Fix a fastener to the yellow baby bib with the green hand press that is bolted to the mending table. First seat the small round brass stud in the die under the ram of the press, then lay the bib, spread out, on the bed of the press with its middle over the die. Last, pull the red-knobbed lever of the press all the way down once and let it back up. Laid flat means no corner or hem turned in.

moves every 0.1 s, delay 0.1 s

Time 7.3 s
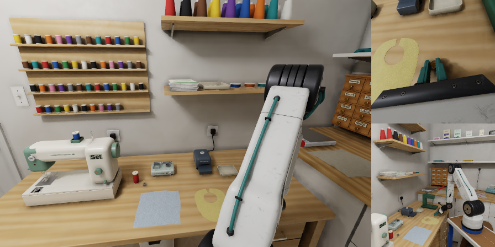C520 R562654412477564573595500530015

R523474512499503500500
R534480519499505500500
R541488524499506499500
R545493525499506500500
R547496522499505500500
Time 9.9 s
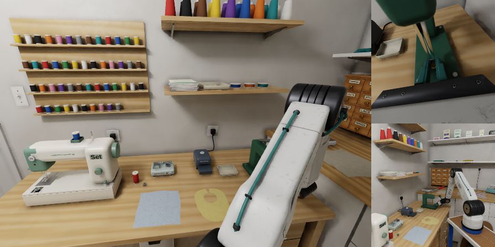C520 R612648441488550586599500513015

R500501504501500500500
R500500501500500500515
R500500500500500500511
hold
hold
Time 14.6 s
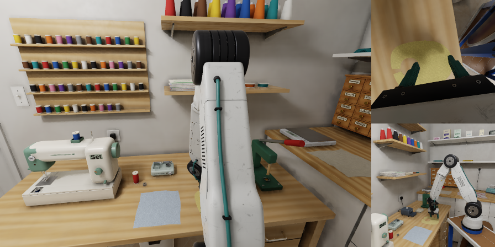C520 R534649395537593505513500401072

R499521500
R499523500
R500518500
R504510503500497499500
R508503506501492498500
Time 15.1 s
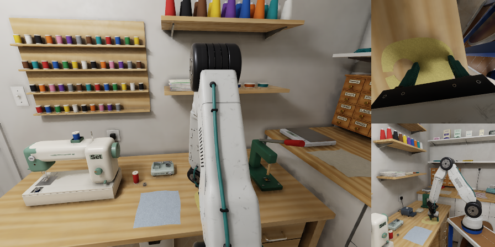C520 R534658395538593504512500401072

R514502510501488497500
R517502513501486497500
R518502514502485496500
R518502514502484496500
R519502515502484496500
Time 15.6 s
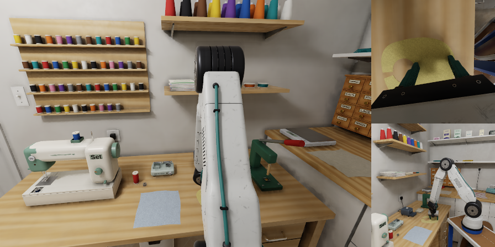C520 R541658401541590514533500406072

R519502515503485496500
R518502515503485496500
R517502515503484496500
R518502516503484497500
R518502516503484497500
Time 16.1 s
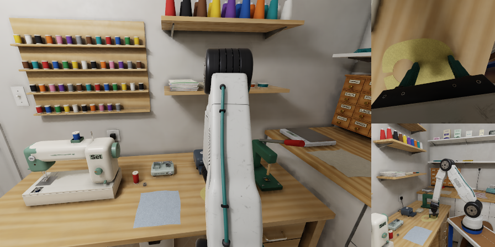C520 R551658409541586530560500420072

R517502516503484497500
R516502516504484497500
R516502516504484498500
R516502516503485498500
R516502516504485498500
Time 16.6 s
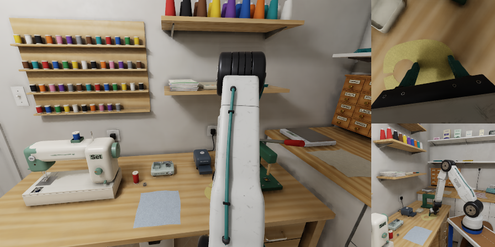C520 R560658418532582547583500444072

R516502517504484498500
R516502516504484498500
R515502516504484499500
R515502516504484499500
R515502516504485499500
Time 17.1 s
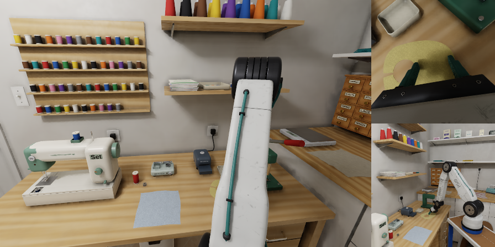C520 R568657426520577560595500468072

R514502516504485500500
R513502515504486500500
R511502511503489500500
R507501507502492500490
R505495505501496500490
